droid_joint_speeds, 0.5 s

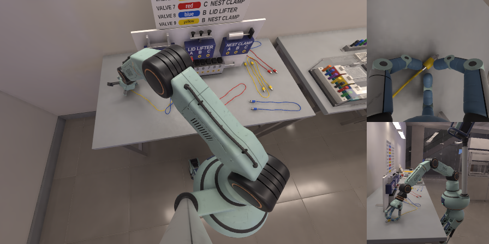R joints -37 57 68 3 16 48, 587 481 12, 40 39 -83, 90 -32 28, 23, tips 0 -20 132, 17 10 133, -17 10 132. Torso joints 285. Base. Head -9 68. Camera 28 201 661, 37 -6 -93, -16 -99 0

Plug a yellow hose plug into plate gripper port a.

[0.00, 0.01, 0.01, 0.01, -0.02, -0.01, 0.88, 0.000, 0.011, -0.001, -0.008, -0.004, -0.001, 0.009, -0.005, -0.001, 0.000, 0.000, 0.000, 0.000, 0.00, 0.00]
